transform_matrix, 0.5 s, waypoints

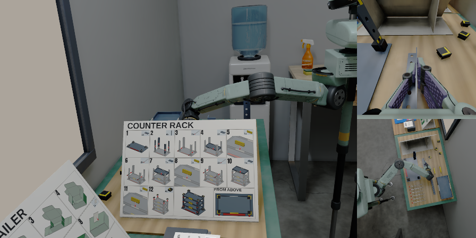R 797 240 39, 0 82 -57, 100 0 0, 3. Base. Camera 570 1414 627, 19 -92 -33, -98 -18 -7
matrix: 0.000 1.000 0.002 0.797 0.575 -0.002 0.818 0.240 0.818 0.002 -0.575 0.039; gripper: 0.003
base: 0.000 0.000 0.000

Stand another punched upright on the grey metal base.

matrix: 0.003 0.999 -0.049 0.789 0.713 0.033 0.700 0.222 0.701 -0.037 -0.712 0.091; gripper: 0.000
